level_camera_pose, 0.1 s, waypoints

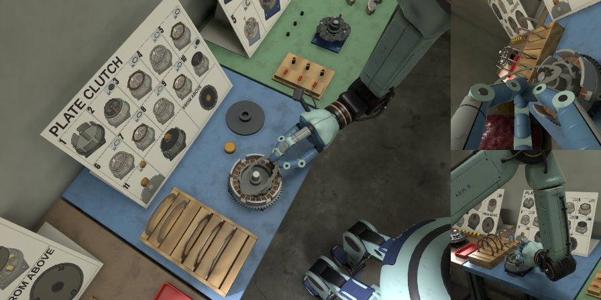R 75 628 258, -84 18 -52, 14 98 13, 0, tips 0 -7 146, -5 6 142, -9 -1 145. Base. Camera 747, -5 91 41, 100 6 0
R519657314416518448514598513000t500500500i500500500m500500500 B500500500

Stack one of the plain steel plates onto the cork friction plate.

R519659314414516452514599508039t500529480i478478473m535488471
